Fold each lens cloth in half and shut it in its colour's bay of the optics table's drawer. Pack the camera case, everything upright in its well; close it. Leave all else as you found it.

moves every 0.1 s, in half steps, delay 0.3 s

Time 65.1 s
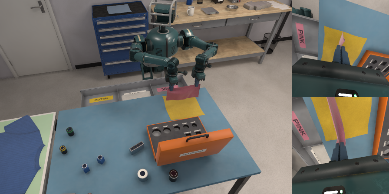C544 R542728509500600499521499402002e478683551 L587730518499600499522499402002e625693582

R484500546502502500500 L484502546502502500500e524490516
R486500546 L482502548e521478518
R484500546 L484500548e520484516
R482502546 L484500548e518494513
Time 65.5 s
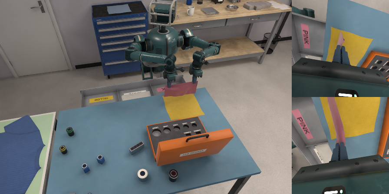C544 R539728518501600499521499402002e470682552 L584730527499600499522499402002e631693585

R482502546 L484500546
R482502546 L484500548
R483502542 L486502546
R485506540502502502500 L489506543500502498500
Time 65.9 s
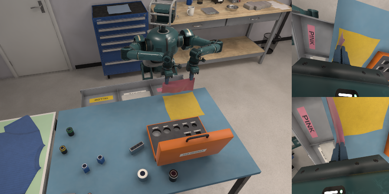C544 R535729528501600500520499402002e463682553 L580730537499600499521500402002e635691588

R486510534 L490512537
R487516530 L493518531
R488524524 L494524521
R491532519e487504502 L496530513
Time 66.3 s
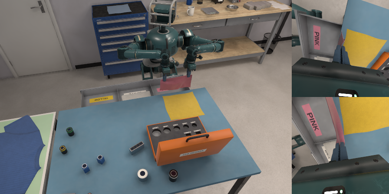C544 R532729537500600500519500402002e458682555 L577731546499600499520499402002e638691590

R494538509 L499540508
R497542504 L502546502
R500546500 L502548500
R498546500 L504548501
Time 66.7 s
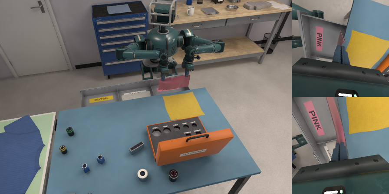C544 R530735542500600500519500402002e455683555 L575736551499600499520500402002e639694590

R498550500 L502548498
R496552499 L502550498e504518501
R496550499 L500552500e504518501
R496546501 L499552504e504522501
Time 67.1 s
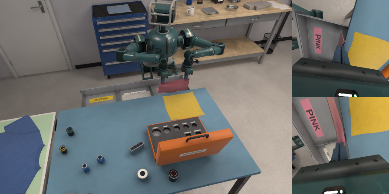C544 R530744543500600500519500402002e455687554 L575746551499600499520500402002e640699590

R494546509 L498548510e502522500
R495544517 L497544518
R494540523498500500500 L496538524498500500500e508528503
R493536529496500499500e496508499 L497534528496500499500e509528508
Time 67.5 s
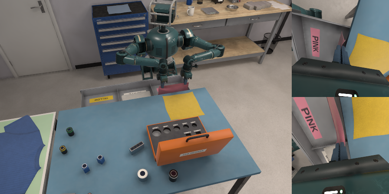C544 R530754543500600500519500402002e455692553 L575757552499600500520500402002e641704590

R492536533496500499500e496506499 L497534532496500499500
R492536533496500499500 L497534532496500497500
R490534533494500501500 L497534532496500497500
R490534533494500501500 L496534534494500497500
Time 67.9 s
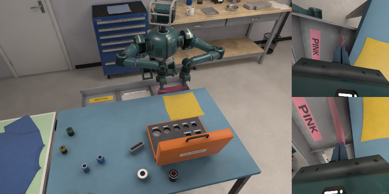C544 R529762549501600498519498402002e454694553 L574764557499600498520498402002e643709591

R490534533494500499500 L496534536494500499500
R490532533494500499500 L494534535494500499500
R490532533494500501500 L494534535494500497500
R492534533494500501500 L496536536494500497500
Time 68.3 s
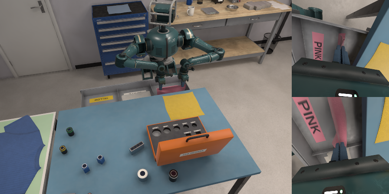C544 R528770556502600494520494402002e453697552 L573771564500600494520494402002e644712593

R492534533494500499500 L496536534494500497500
R492534533494500499500 L496534536494500497500
R493534531494502501500 L494532535494500497500
R493534531494502501500 L494532537494500497500
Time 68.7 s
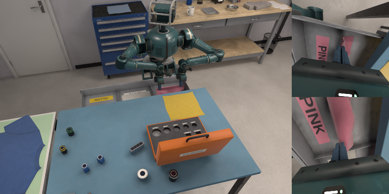C544 R526776563503599490520490402002e454701552 L571778572501599490520490403002e644716593

R494532534494500499500e519520493 L496532536494500497500
R494530534494500499500 L497530532494500499500
R496522526 L496522522496500499500
R496516513498500502500 L498514514
